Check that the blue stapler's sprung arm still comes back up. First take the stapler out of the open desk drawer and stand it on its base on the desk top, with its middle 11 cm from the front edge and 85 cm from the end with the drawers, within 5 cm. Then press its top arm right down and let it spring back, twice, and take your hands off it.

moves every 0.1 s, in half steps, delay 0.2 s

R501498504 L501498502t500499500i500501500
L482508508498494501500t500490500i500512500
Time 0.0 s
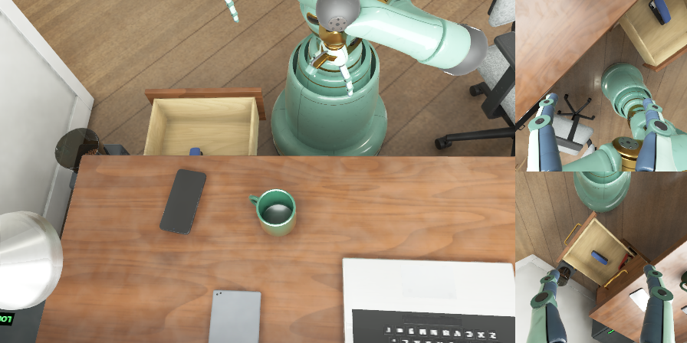C566 R464659421500600500566500425083t500451596i500549597e438645470 L518662373500600500434500575083t500550596i500451597e574649375

L451526519496486501500t500488500e465494489
R499500503 L426540525496482501500t500490500i500509500
L413548530497478503500t500489501i500517501
L411552530495476504500t500501500i500502500
L413554530495474504500t500502499
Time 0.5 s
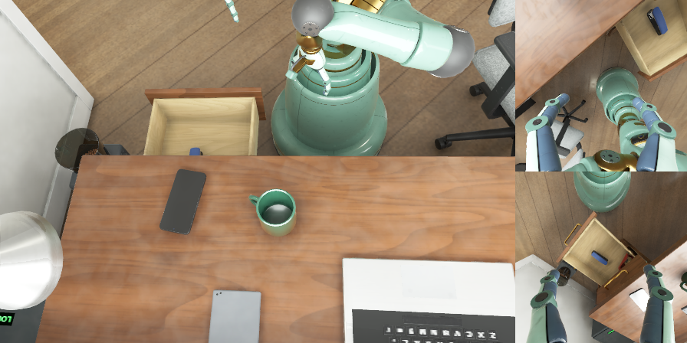C566 R464659421500600500566500425083t500450596i500549597e438645470 L504670377499600498424501566062t500537597i500464597e564647372

L412556528495474504500t500502499e419480504
L412558528495476504500t500488500i500520497
L412560528495476504500t500499500i500499499
L414560527497476503500
L416560526497476503500
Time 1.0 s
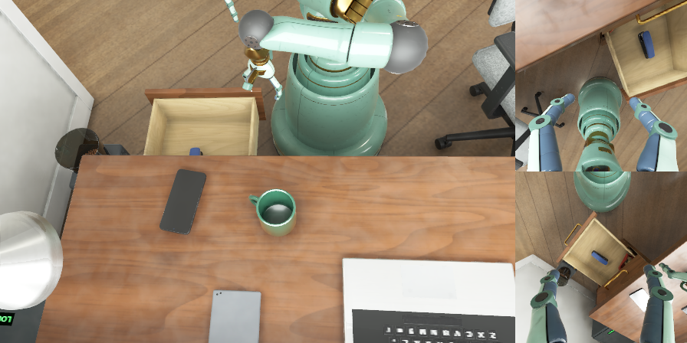C566 R464659421500600500566500425083t500450596i500549597e438645470 L477688385497600492410501544048t500532597i500473597e542642373

L416562526496474506500e407510523
L416564526496476506500i500497500
L418566526495476504500
L419568523495476504500
L421568523496476506500
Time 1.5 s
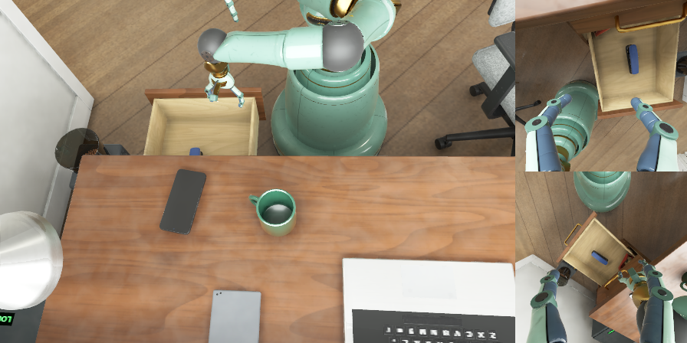C566 R464659421500600500566500425083t500450596i500549597e438645470 L454706391496599488402499522062t500537596i500464597e517646379

L424568524496476506500
L425570523496478506500
L433564521497480505500
L447552518497482503500
L467532513497488503500
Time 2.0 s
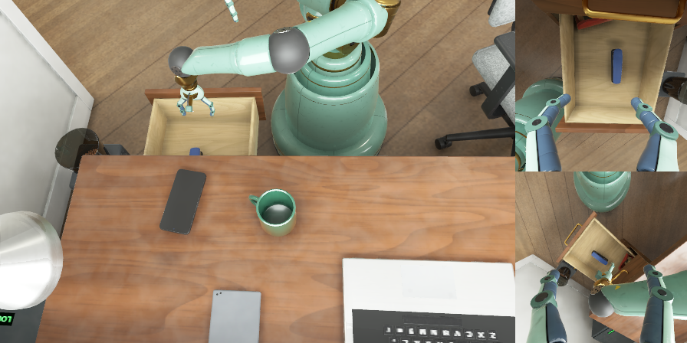C566 R464659421500600500566500425083t500450596i500549597e438645470 L433724396496599483400496501062t500537596i500464597e496661391

L487512506
hold
hold
hold
hold
